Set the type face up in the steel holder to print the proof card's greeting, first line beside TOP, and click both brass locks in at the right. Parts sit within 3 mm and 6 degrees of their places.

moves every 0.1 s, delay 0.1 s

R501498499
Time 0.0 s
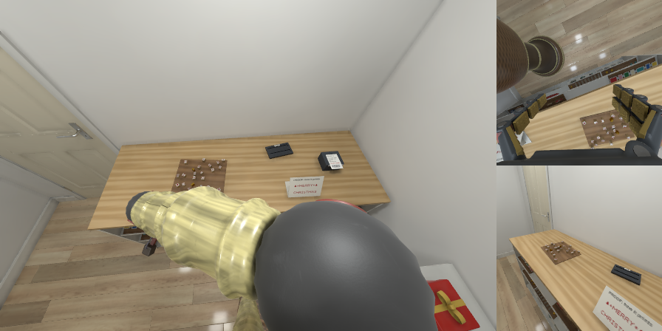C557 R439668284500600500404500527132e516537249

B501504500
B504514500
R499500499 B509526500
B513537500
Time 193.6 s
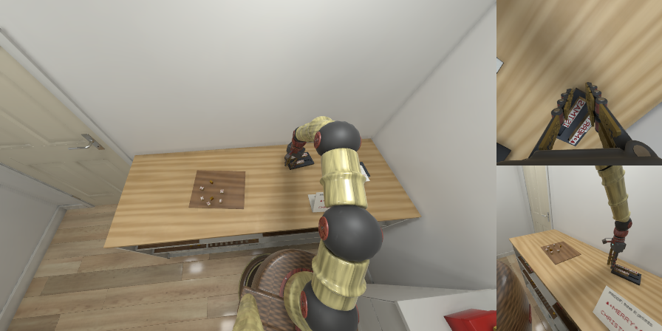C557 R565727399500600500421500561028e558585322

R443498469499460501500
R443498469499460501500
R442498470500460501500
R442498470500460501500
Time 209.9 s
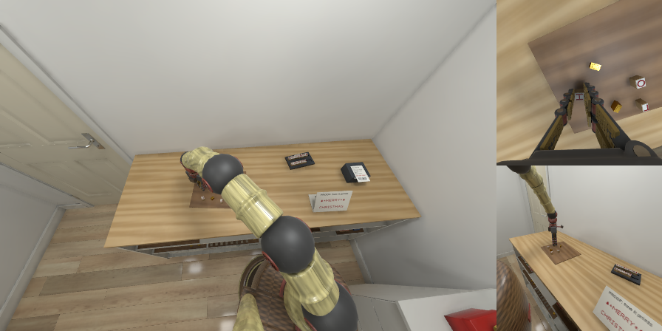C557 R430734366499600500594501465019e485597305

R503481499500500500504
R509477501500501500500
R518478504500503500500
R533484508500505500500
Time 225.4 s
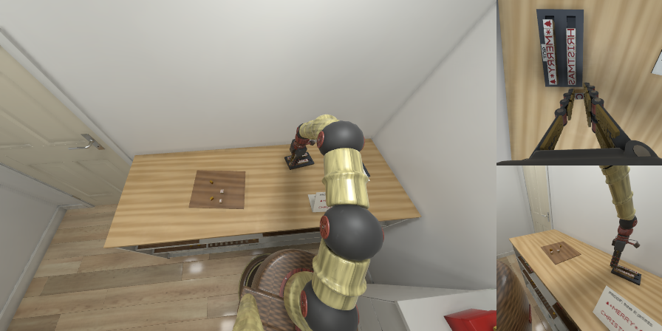C557 R575724404499600500530500405019e562586323

R561499523501502499500
R557500521
R550503518501501499500
R536506513
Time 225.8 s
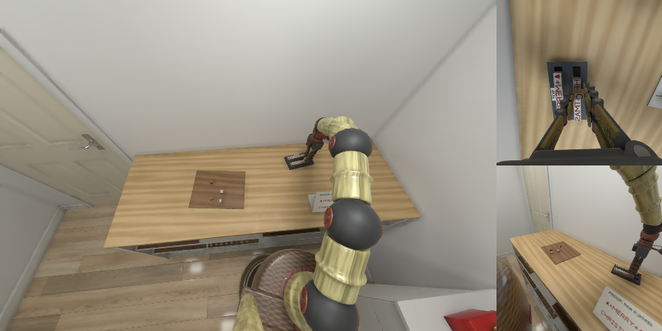C557 R600725414499600499528500404019e575597327

R523508508501501499500
R510508503
R502507500
R500503500
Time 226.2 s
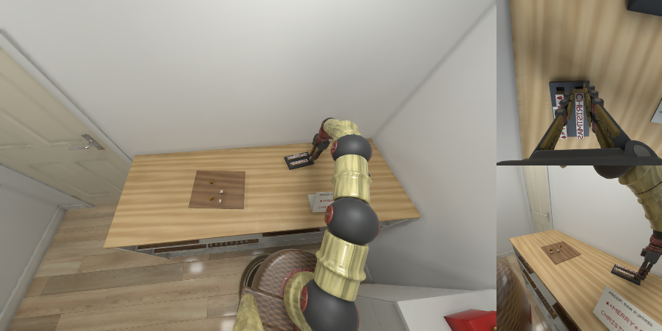C557 R608729417500600500527500404019e581606329

R500501499
hold
hold
hold
hold
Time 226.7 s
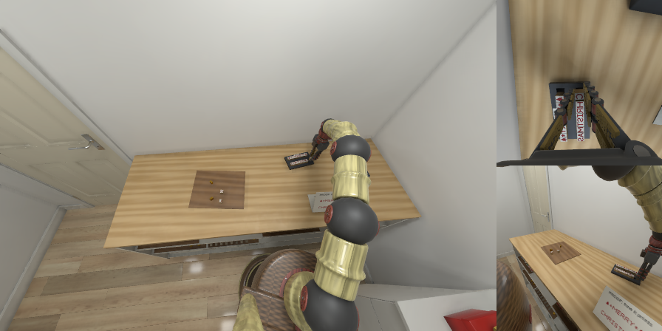C557 R609730417500600500527500404019e581607330

hold
R499501497502500501500
R499503497504500501500
R500504496505500501500
R500504497505500502500
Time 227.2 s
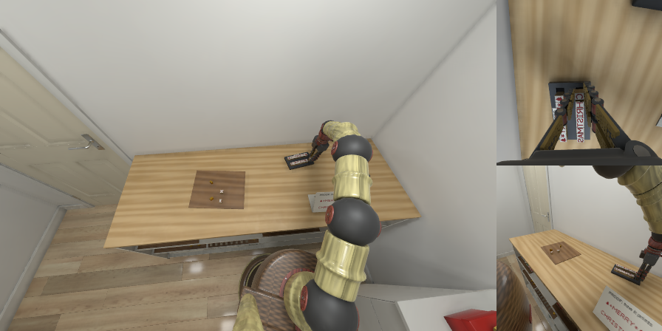C557 R608732417499600504527504404019e581606329

R501503498504498502500
R501503497502497501500
R500501498501498500500
R499500498500498500500
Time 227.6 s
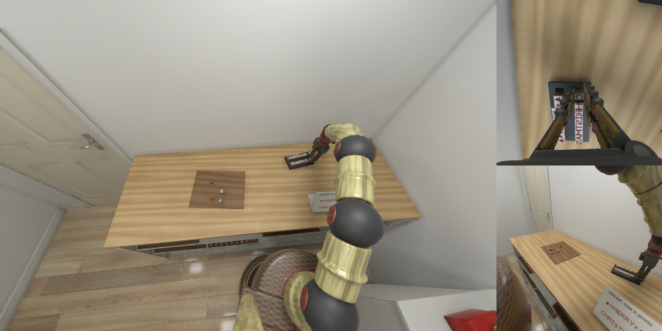C557 R608733417497600508529509405019e583605328

R497500497
R495500496
R493500496499500500500
R492499496498501499500
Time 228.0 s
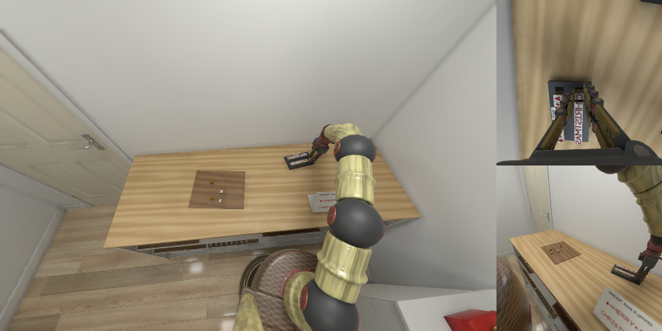C557 R607734416497600509530509405019e582604328

R494501498495502498500
R497502500493503498500
R499501500495502499500
R499501499
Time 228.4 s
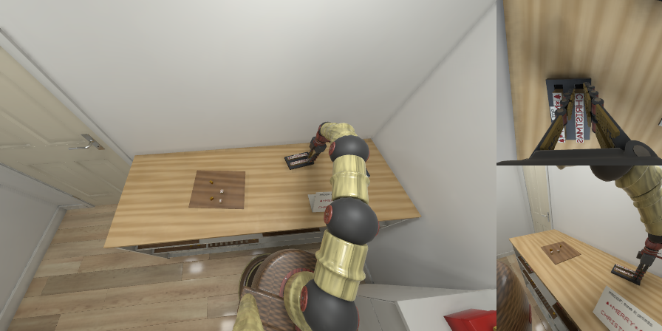C557 R606734417499600500528501404019e580607330

hold
R499501498500500500500
hold
hold
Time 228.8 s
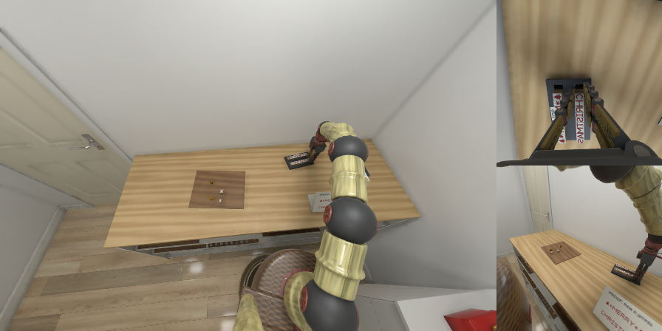C557 R606734417500600500527500404019e580608331

hold
R500498498
hold
hold
hold
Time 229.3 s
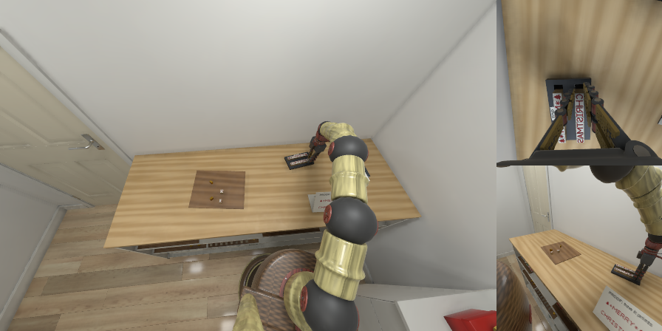C557 R606734416499600500527500404019e580608330

R500498499500500500515
R500498499500500500509
hold
hold
hold
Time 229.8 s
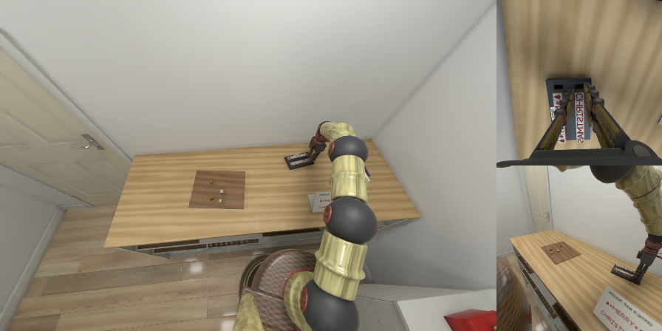C557 R605734416499600500527500404024e580608330

hold
hold
R500498498
R500497498
R499492498
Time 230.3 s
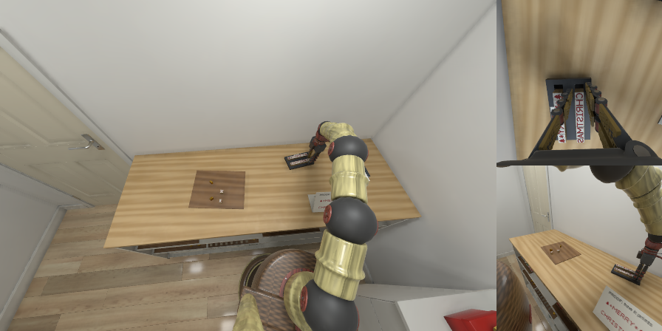C557 R605734416499600500527500404028e580608330

R497487498
R491484496500499500500
R481485493500498500500
R466488490500496500500
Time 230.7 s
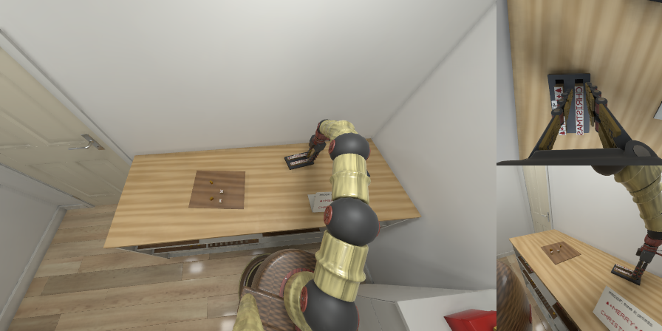C557 R602729415500600500528500404028e578604329

R453493487500495500500
R443496485500494500500
R438497484500493500500
R436498483500493500500
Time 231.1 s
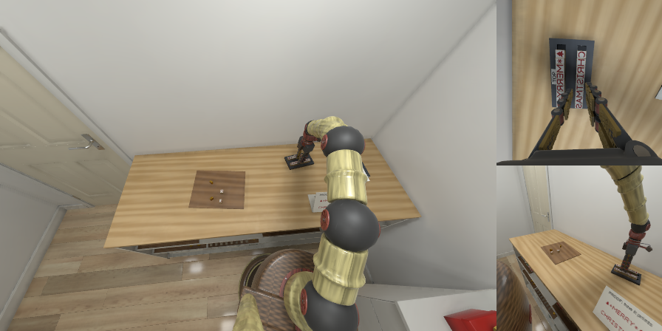C557 R581727411500600501536501407028e569595327

R437498482499493501500
R438498482499493501500
R438498483500493501500
R437498483500493501500
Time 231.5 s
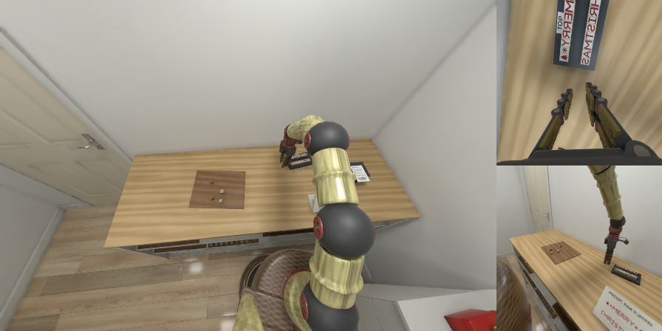C557 R554727404500600500546500411028e554588325

R437498482500493501500
R437498483500493501500
R438498482499493501500
R438498483499493501500
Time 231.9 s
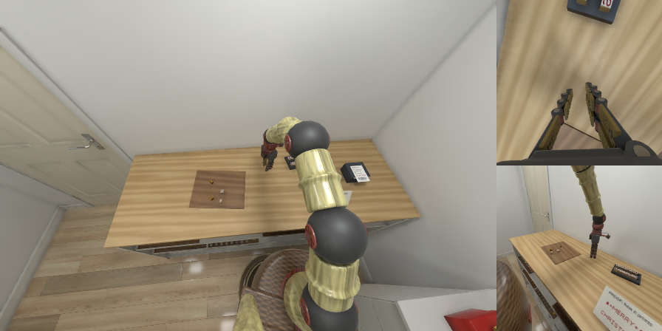C557 R527727397500600501555500416028e539584322

R438498483500493501500
R437498483500494501500
R437497482500493501500
R437498483500493501500
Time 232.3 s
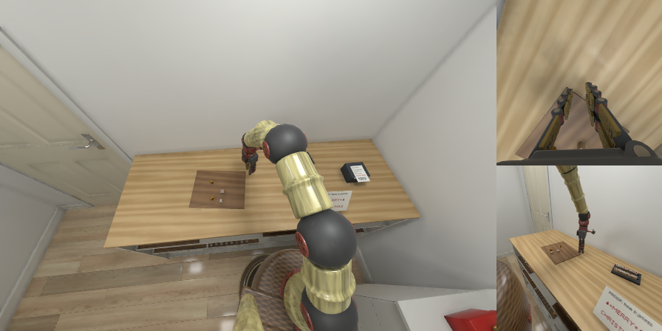C557 R499727390500600500563500422028e525584318

R438498483500493501500
R438498483500493501500
R438498483500493501500
R438499483500493501500
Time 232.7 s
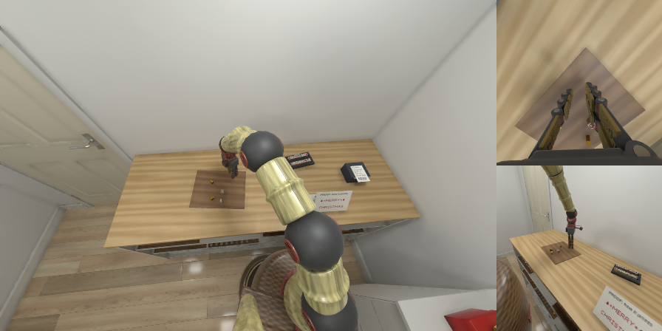C557 R472727383500600500571500429028e510585314

R442499484500494501500
R452500487500495501500
R464500490500496501500
R479499494
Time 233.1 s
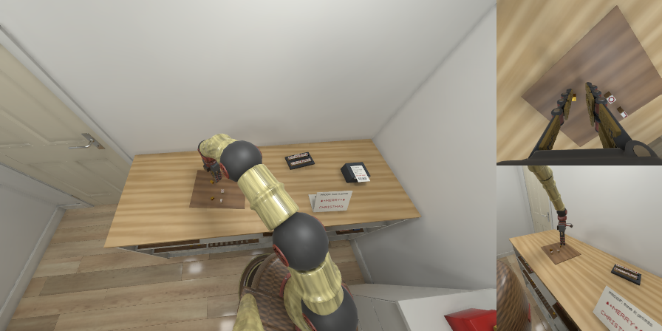C557 R449728377500600500577500436028e498590310

R491498496500499501500
hold
R500497499
hold
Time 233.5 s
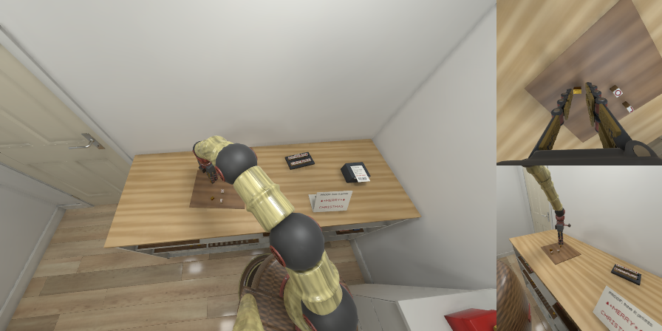C557 R445728376500600500578500437028e494592309

hold
R501499499
R500501501
R498503503500499500500
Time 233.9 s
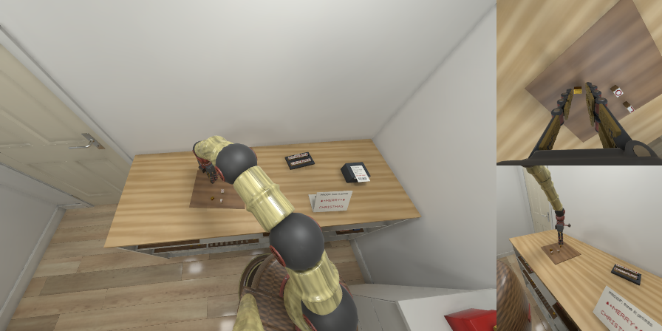C557 R445728377500600500578500437028e494592310

R498507503
R500510501
R501511499
R501507499501500500485
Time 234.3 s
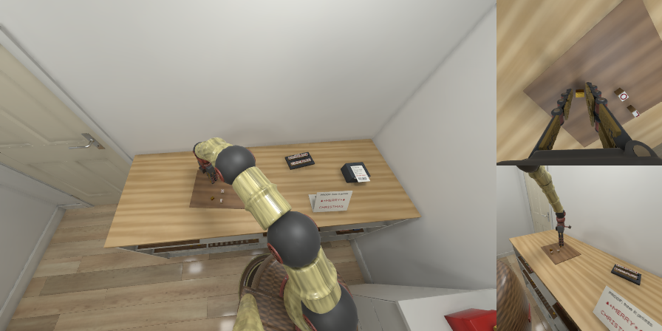C557 R444732378500600500578500438028e493596311

R501505498
R501502498
hold
hold
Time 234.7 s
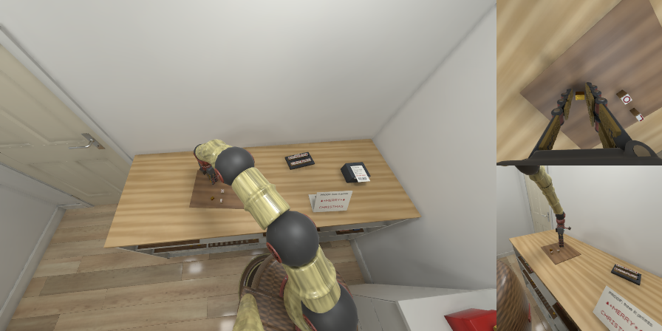C557 R444735378500600500578500438026e493598312

hold
hold
hold
R500498499500500500493
hold
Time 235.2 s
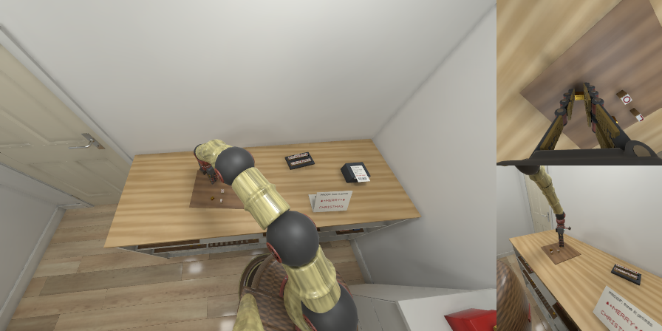C557 R444735378500600500578500438019e493598312

hold
R501498498500500501504
hold
hold
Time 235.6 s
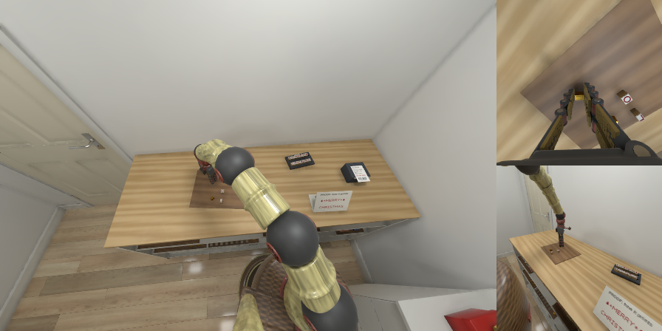C557 R444735378499600500578500438019e493598312

R501496499
R501493499
R501486499
R503480499
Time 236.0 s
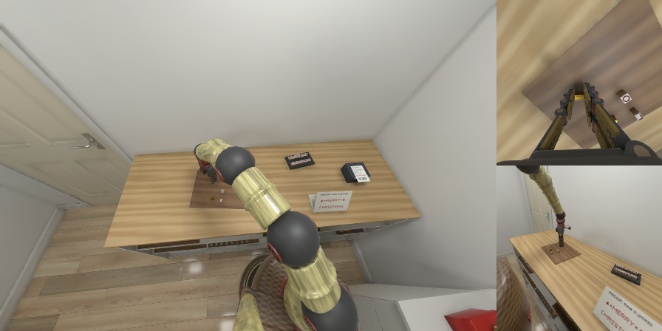C557 R444733378499600500578501438019e493597311

R510477501500501500500
R519478504500502499500
R533484509500504500500
R546491514499505500500
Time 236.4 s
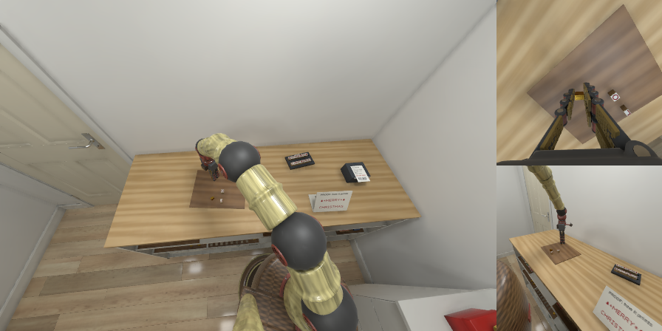C557 R450725380500600501577501436019e497591311

R557496516499506500500
R561498518500507499500
R562498519501507499500
R563497518500506499500
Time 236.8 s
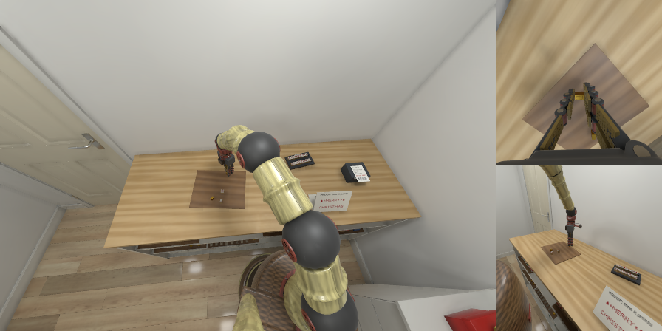C557 R473724387499600500570500429019e508586314

R563498518500506500500
R563498518500507500500
R563499518500507499500
R563498518501507499500
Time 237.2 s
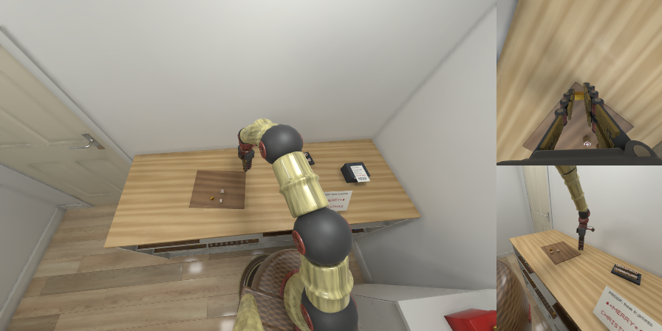C557 R500724395499600499563500422019e523585319

R563498518501507499500
R563498518500507499500
R562498519500506499500
R562498520501506499500
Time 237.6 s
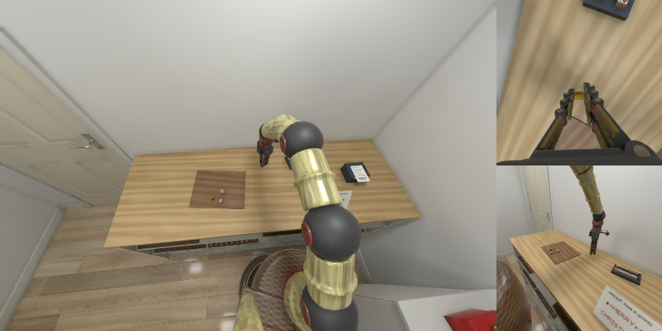C557 R527724404499600499555500416019e537586323

R563498519501507499500
R563497518500507499500
R563498518500507500500
R562498519501507500500
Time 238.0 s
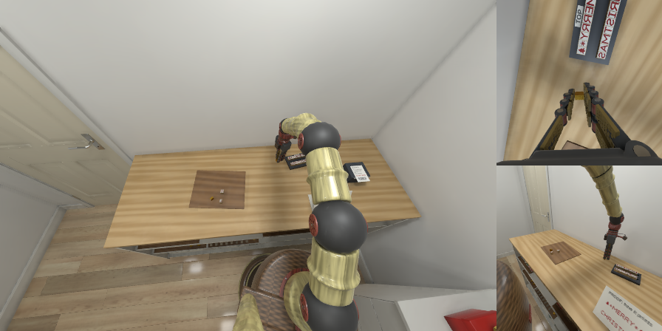C557 R554724412499600499546500411019e551591327

R562499519501507499500
R563498519501506499500
R563498518500506499500
R562499518501507499500
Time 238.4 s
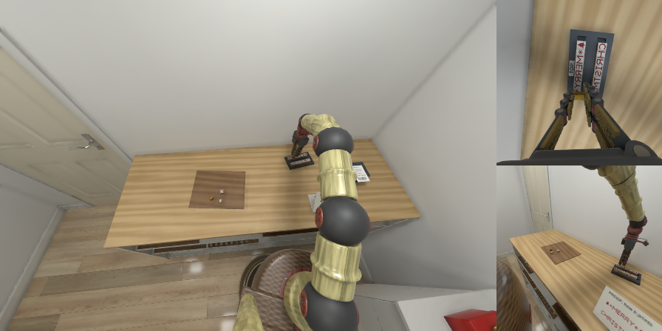C557 R581724421499600499537500407019e565599331

R557501517501506499500
R551502514501505500500
R537505510501504500500
R524507506501503499500
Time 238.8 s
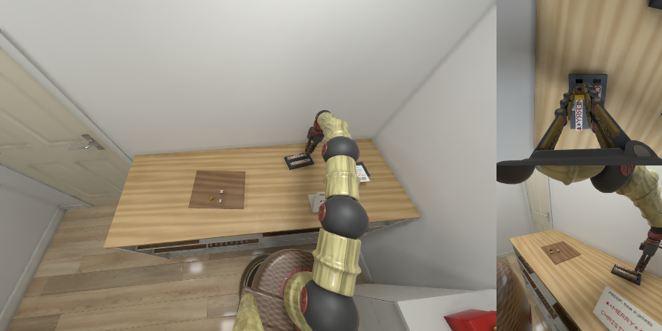C557 R604726428499600499529500404019e577613334

R510507502
R503505499
R500503498
R500501498
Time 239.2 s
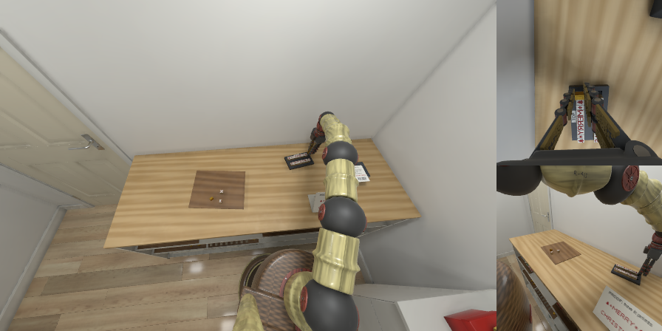C557 R608729429500600500527500404019e581620335

hold
hold
hold
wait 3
R499499496503499501500
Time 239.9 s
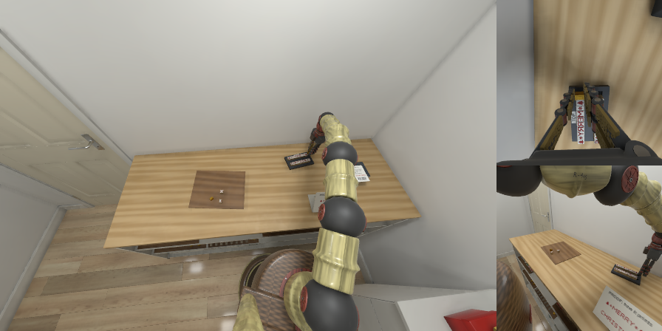C557 R608730430500600500527500404019e581621335

R497501494507498502500
R497501494508498503500
R497500495506499502500
R499501497503500501500
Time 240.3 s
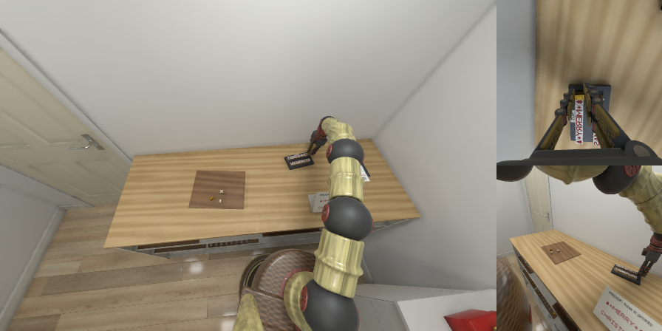C557 R607731428497600509529509405019e581614333

R499503499
R499503499
R499501498
R500500498498500500500
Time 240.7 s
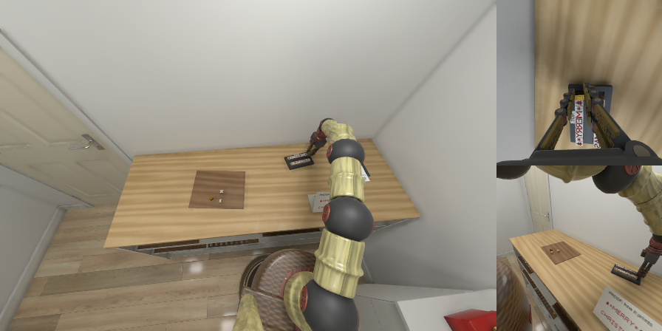C557 R607733428497599510529510405019e581614332

R500501499497501499500
R500502500495501498500
R500501500495501498500
hold
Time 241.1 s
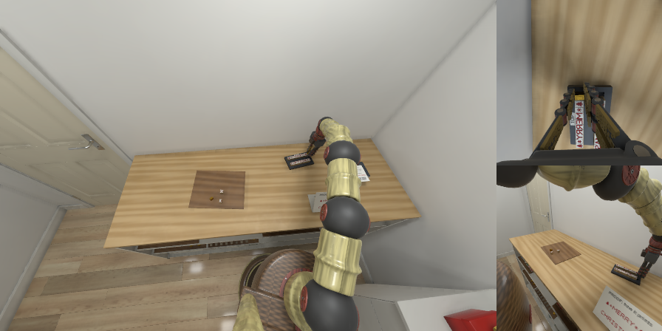C557 R607734429499600504528504404019e581618334

hold
hold
R500500499499501500500
R501501499498501500500
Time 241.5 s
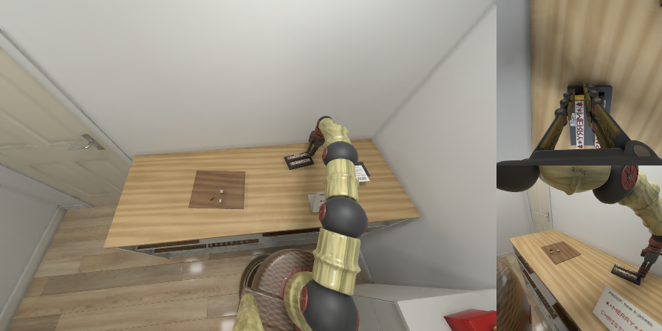C557 R607734429499600503528503404019e580620335

R500502499
R500503498
hold
hold
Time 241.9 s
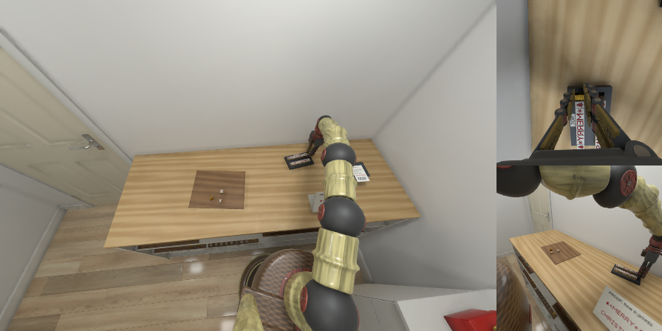C557 R607735430500600501527501404019e580623336

R500498498
hold
hold
hold
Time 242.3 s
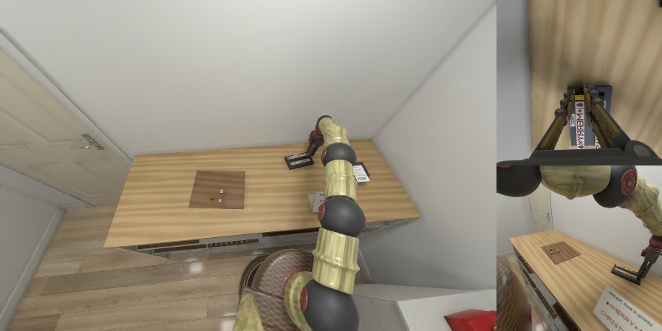C557 R607734429500600501527501404019e580622335

R500497497
hold
hold
hold
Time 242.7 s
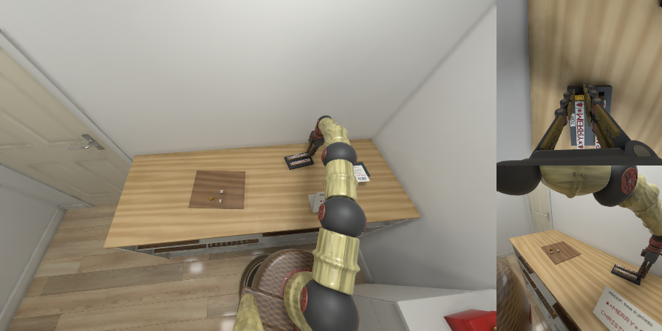C557 R607734429500600501527501404019e580621335

R500498498500500500514
R500499498500500500509
hold
hold
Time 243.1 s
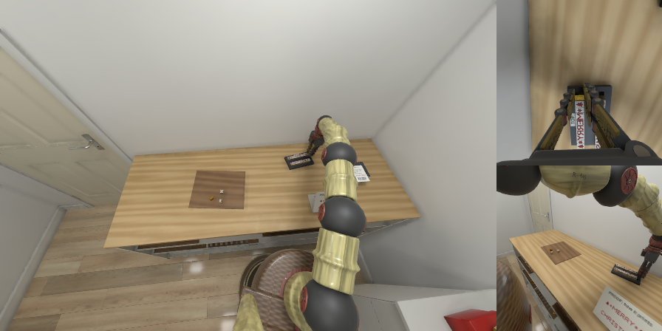C557 R607734429500600501527501404021e580621335

hold
hold
hold
R500499498
R500498499
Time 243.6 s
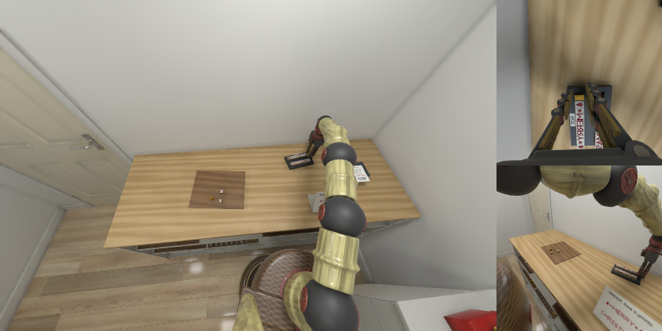C557 R607734429500600501527501404028e580622335

R500492499
R498485497
R492482493500502500500
R483483488500504500500
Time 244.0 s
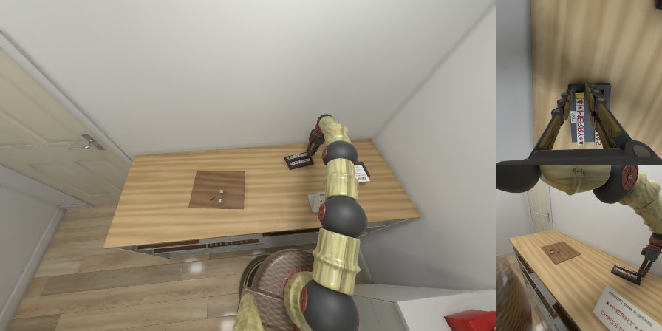C557 R606731428500600501527501404028e580619334

R469487482500506500500
R456492476499508500500
R447496471499509500500
R443498469499510500500
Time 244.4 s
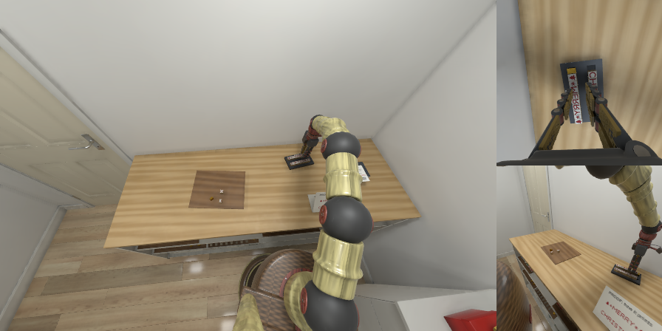C557 R591727421500600501517501401028e573605332

R442498468499511501500
R443498468500511501500
R444497468500511501500
R443498468499511501500
